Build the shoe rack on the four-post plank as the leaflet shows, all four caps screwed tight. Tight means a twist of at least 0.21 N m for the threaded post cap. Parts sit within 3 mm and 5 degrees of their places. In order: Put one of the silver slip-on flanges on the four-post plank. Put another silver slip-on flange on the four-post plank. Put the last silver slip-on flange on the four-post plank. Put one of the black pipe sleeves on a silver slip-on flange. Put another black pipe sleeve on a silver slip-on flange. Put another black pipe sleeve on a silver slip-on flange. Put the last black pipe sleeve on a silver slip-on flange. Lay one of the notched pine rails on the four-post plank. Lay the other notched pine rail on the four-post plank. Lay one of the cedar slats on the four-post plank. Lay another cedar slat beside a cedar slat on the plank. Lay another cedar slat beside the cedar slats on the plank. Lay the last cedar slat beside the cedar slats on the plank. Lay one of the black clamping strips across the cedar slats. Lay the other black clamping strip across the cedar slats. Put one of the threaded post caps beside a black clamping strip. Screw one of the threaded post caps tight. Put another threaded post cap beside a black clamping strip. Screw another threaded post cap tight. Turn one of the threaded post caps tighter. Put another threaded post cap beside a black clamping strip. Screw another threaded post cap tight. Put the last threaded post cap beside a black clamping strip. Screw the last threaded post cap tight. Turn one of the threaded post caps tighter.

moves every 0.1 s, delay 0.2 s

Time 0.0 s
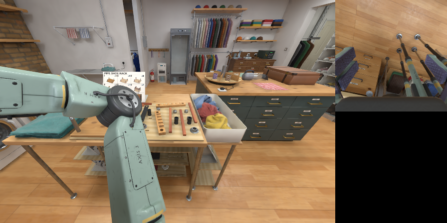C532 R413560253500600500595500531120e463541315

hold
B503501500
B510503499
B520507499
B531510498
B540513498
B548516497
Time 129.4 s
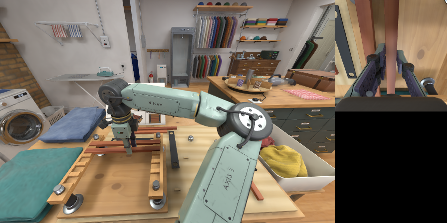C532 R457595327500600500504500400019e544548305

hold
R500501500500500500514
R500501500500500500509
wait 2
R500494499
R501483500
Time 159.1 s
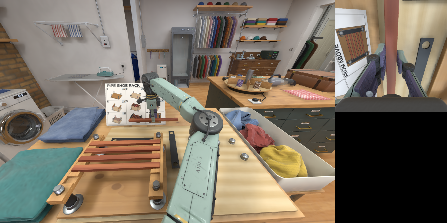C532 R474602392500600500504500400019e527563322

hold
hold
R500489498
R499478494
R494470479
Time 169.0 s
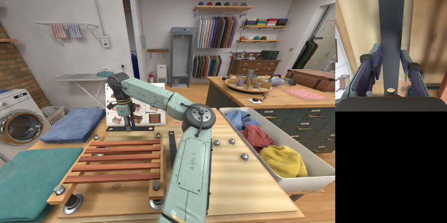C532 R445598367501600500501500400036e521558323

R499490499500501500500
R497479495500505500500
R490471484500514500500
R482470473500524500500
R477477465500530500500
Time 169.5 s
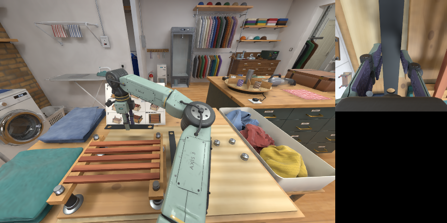C532 R444594366501600500498500400036e520555322

R476487461500533500500
R476494460500535500500e493485494
R476498460500535501500e491495500
R475499459500536501500e488497502
R476498460499535500500e485498503
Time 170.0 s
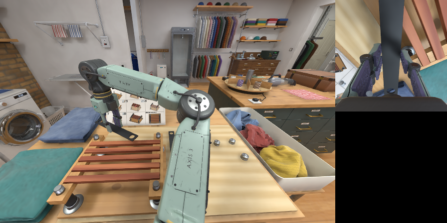C532 R433584347501600501445501417036e515544319

R475498459499535500500e481501505
R476498461500533500500e481501505
R479500467500529500500e481504506
R482501472499525501500e483503505
R488506482499517501500e490501502
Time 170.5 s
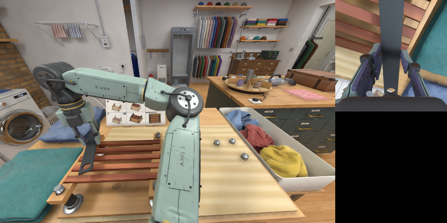C532 R419583325501600501405501469036e507543320

R494508490500509500500
R499505496
R500501499500501500500
hold
hold
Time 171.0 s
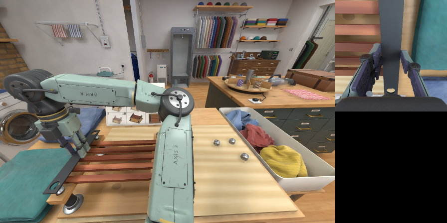C532 R414586316500600500400500495036e502544321

R500501500
R501503500
R501504500
R501504500
R500503500
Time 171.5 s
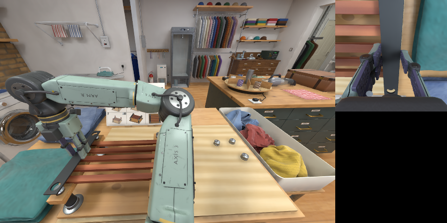C532 R414588316500600500400500496036e502544322

R500503500
R500504500
R500505500
R500505500
R500505500
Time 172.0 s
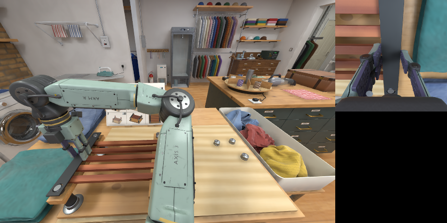C532 R414590317500600500400500496036e502545322

hold
hold
hold
R500500500500500501515
hold
hold
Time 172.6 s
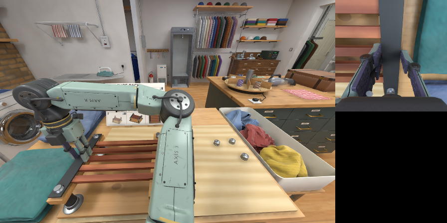C532 R414592317500600500400500496036e503546323

hold
hold
hold
R501495500
R503486501
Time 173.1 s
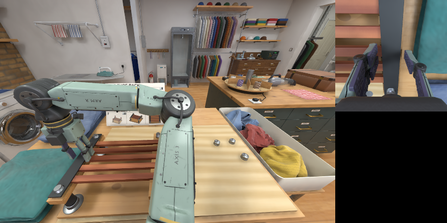C532 R414592317499600500400499496051e503546323

R514482506
R531485515
R545490522
R551494525e544512493
R552496524
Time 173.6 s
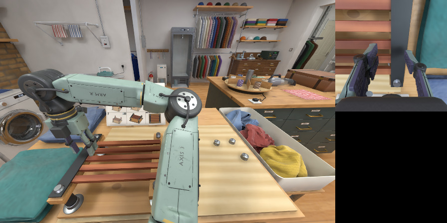C532 R421586320499600500400499496051e509545321

R551497523500499499500
R552497523
R554496524e538506480
R555495525e536498474
R554494526e531499476
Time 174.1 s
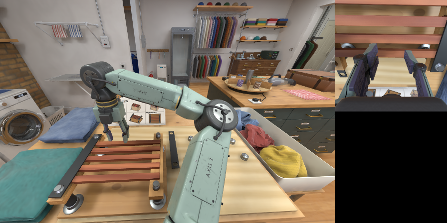C532 R449583333499600500400499495051e533552315

R552494525500499499500e526495476
R551494525e522493476
R552495525e519499480
R552498525e517505484
R549508524e516500482
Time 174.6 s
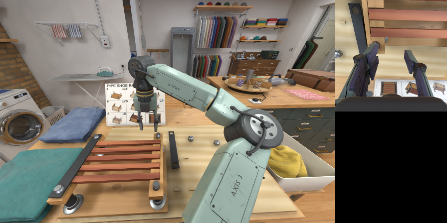C532 R478580347499600500400499494051e550551301

R545522521e516504484
R533536516e515516491
R518550511
R506551505
R500543501
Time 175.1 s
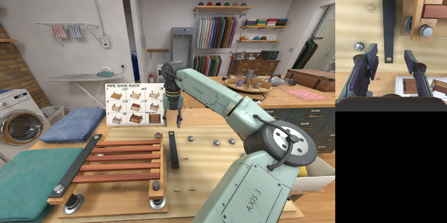C532 R503589358499600500400499494051e559555293

R499534499
R499523500500499500500
R500513500
R499505500
hold
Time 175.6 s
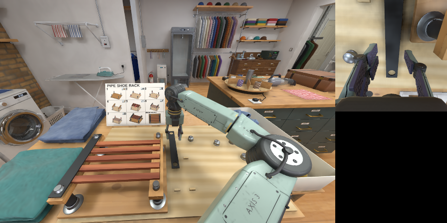C532 R504610359500600500400500493051e563565293

hold
hold
R501505492498501500500
R500511485496502500500
R500517488
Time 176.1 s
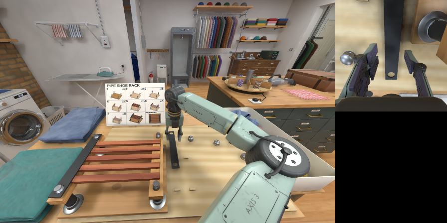C532 R504611359500600500400500493051e563566293

R499520494
R500517498
R500512499
hold
R500501500
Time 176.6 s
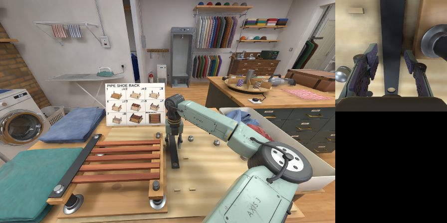C532 R504620355500600496400500495051e565569291

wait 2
R500500500500500499460
R500500500500500499460
R500500500500500500460
R500500500500500500460
R500500500500500500460
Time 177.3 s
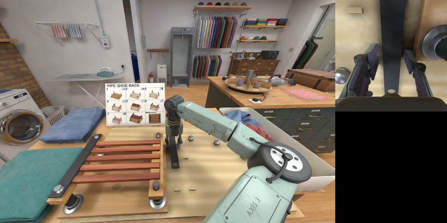C532 R504621355501600496400501495047e565570291

hold
hold
hold
R500494500
R500483500
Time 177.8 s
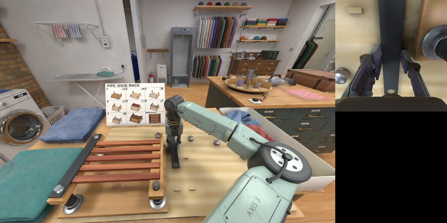C532 R504621354500600496400500495036e565570291

R500467500
R500450498e493465495
R499451496e492461492
R498461494e494473493
R497478495e497488497
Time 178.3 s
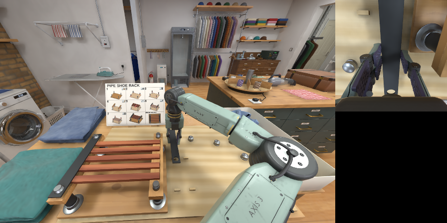C532 R504608354501600496400500495036e564562290

Re499495499
hold
hold
R500499500
R500492499
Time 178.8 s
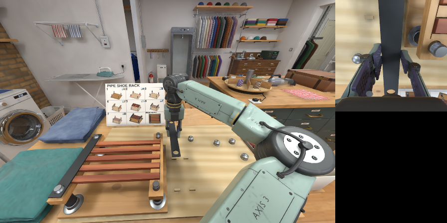C532 R503597352501600496400500495036e562554288

R499480498
R494471488
R485467471501501500500
R477474457502501500500e503490486
R473488448e506497486
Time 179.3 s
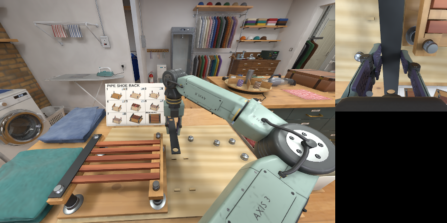C532 R502591350500600496400500495036e561551287

R473499448500500500500e507503491
R476503452501501500500e505502493
R482506463
R489509479
R494508490
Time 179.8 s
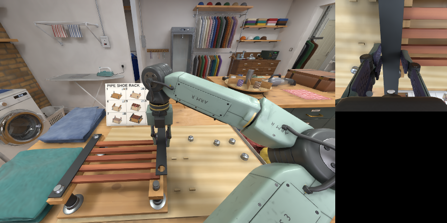C532 R489584325501600501400501496036e564548281

R498504497
hold
hold
R501500500
R501501500500500501500
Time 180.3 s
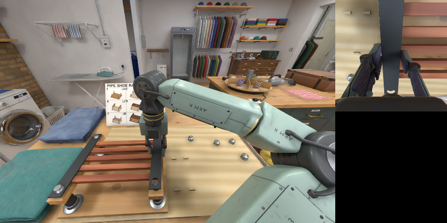C532 R486588319501600500400501496036e564548280

R501502500
R501502500
R500502500
R500502500
R500504500
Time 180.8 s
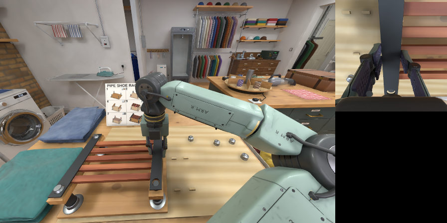C532 R486589319500600500400500496036e565549279

R500505500
R500505500
R500504500
R500502500
hold
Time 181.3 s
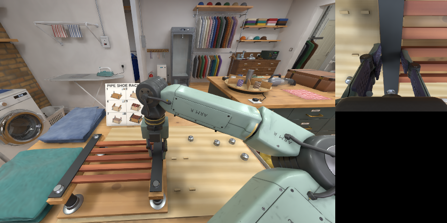C532 R486592319500600500400500496036e565550280

hold
R500500500501500500518
hold
hold
hold
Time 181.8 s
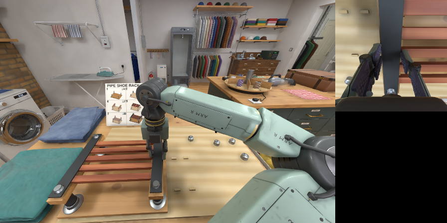C532 R486592319500600501400500496040e566551279

hold
hold
R500499500
R501490500
R505480500500499500500
R523481503500495500500
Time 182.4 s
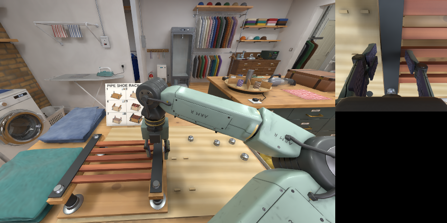C532 R486592319500600501400500496054e566551279

R542489507499492500500
R553501509499491500500e518512467
R556510510500490499500e516502456
R557514511500490499500e513502458
R557514512500490500500e510505464
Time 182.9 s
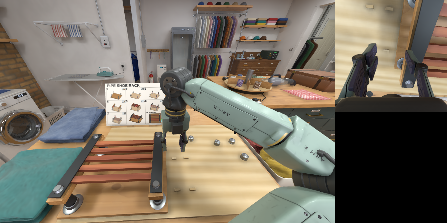C532 R505586322499600500401499485054e571554270

R557515511500490500500e506501467
R557514510501489499500e505503473
R557514510501489499500e504505479
R556515510500490499500e502502482
R556515509500490499500e503506487
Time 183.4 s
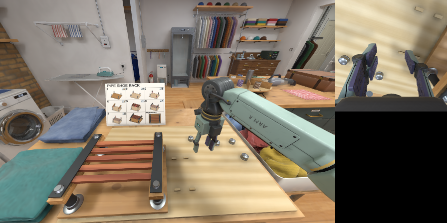C532 R536594328499600500406499465054e576556251

R556514509501490499500
R558514509501490499500e501503494
R558513509500490499500e499498497
R556512509500490498500
R555514510501490499500
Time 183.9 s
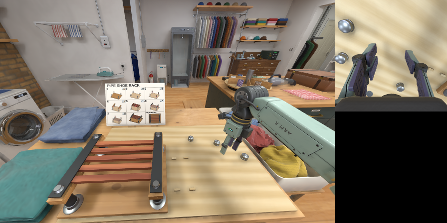C532 R566602333499600500414499449054e577559245

R546513508501491499500
R537513506500493499500
R524513505500495498500
R511512504
R504507502501499499500
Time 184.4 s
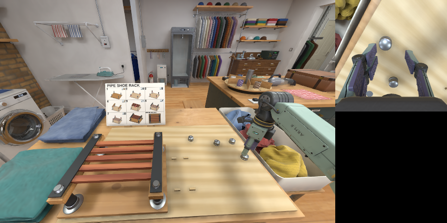C532 R591608337499600499423499436054e578564249

hold
hold
hold
R500508501
R501517501
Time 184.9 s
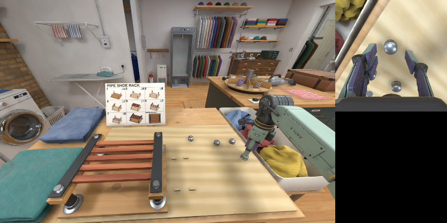C532 R593611337500600500425500434054e579566249

R501521501
R501519500
R500514500
R500509500
hold
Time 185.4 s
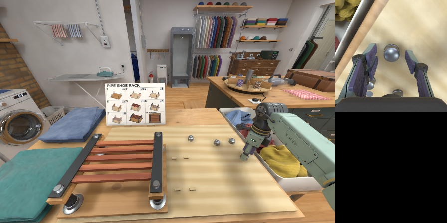C532 R593619338500600500425500434054e580569249

R500502500
hold
hold
R500499500500500500460
R500499500500500500460
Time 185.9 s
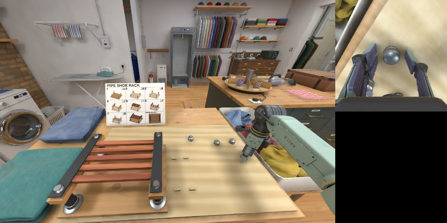C532 R593621338500600500425500434054e580571249

R500500500500500500460
R500500500500500500460
R500500500500500500460
hold
hold
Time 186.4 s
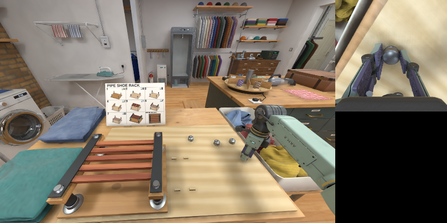C532 R593621338500600500425500434031e580571249

hold
R499499500
R496491499500497500500
R491483497500492500500
R477481491500480500500
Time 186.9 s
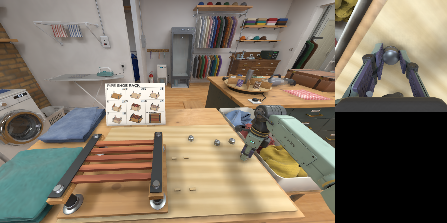C532 R593621338500600500425500434030e580571249

R464482484499468500500
R456483481499461500500
R453484480499459501500e497485482
R453483480499458501500e496483484
R453481480499457501500e497490488
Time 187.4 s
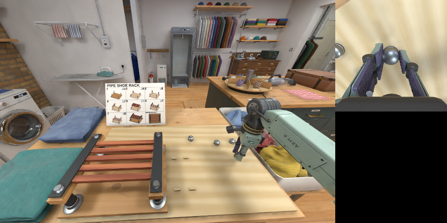C532 R577611331501600501467501406030e579567243

R454482480499457501500e497492490
R456483479499458501500e495485489
R455484479499459501500e496488493
R457485480499462501500
R466489485499470501500
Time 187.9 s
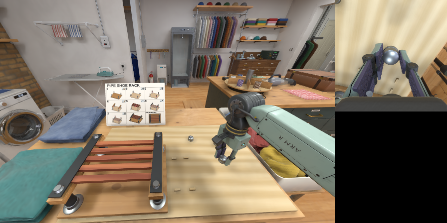C532 R552601320501600500544500410030e577559235

R477493491499479501500
R489497496500489501500
hold
hold
hold
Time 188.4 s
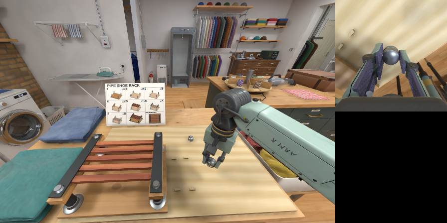C532 R539597314500600500576500436030e577560236

R492497497500493500500e497491498
R482493493500484500500e494483497
R471489487500473500500e497490501
R462486483500464500500e501501512
R456485481499460500500e502502521
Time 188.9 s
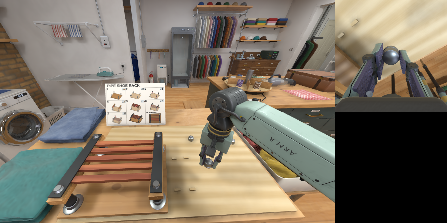C532 R533595312500600500586500449030e576556235

R454484480499458501500e501502528
R452483480499457501500e500501535
R453484480499457501500e497499541
R453484480499457501500e493496546
R455486481499459501500e489494548
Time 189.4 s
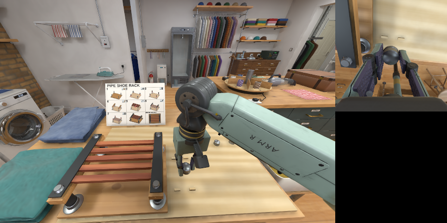C532 R509587301500600501597500523030e576556246

R461493484499464500500e488494544
R470501488499472500500e489498536
R482508493499483501500e494504523
R492512497500493501500e499507510
R498508499500497501500e501506503
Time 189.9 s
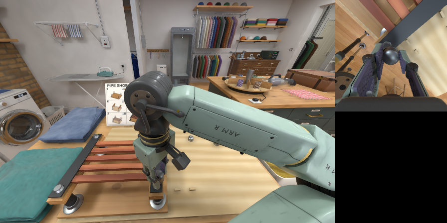C532 R489583293501600500563500577030e571553269

hold
hold
R499502500500501500500
R498504500
R499504499
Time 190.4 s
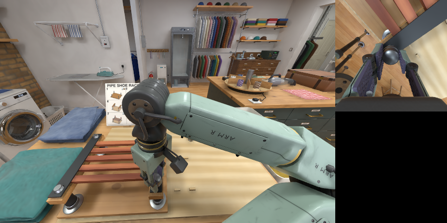C532 R488586292500600500560500580030e571555272

R499504499
R500504500
R500504500
hold
R499501500
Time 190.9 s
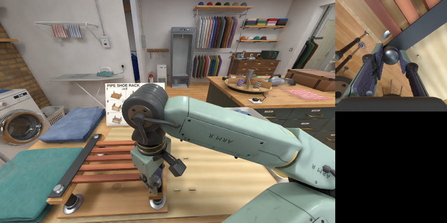C532 R487588292500600499561501580030e571556272

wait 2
R500501500500524500500e500482479
R500501500500548500500
R500501500500558500500e499480475
R500501500500559500500e499496494
R500501500500558500500e500498496
